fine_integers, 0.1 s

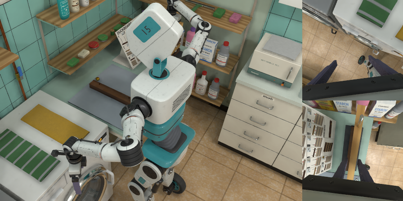R 391 -634 1062, 0 -1 -100, -100 -6 0, 39. L 150 517 947, 0 0 -100, 64 -77 -1, 128. Base. Camera -519 990 2254, 38 -60 -71, -82 -57 5
39131,-63386,106170,22845,-21476,71,3941,14951,51740,94692,-29467,-10750,45,12800,0,0,0

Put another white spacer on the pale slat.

39132,-63385,106770,22841,-21468,81,3641,14948,51727,94694,-29467,-10749,47,12800,-6,-1,2
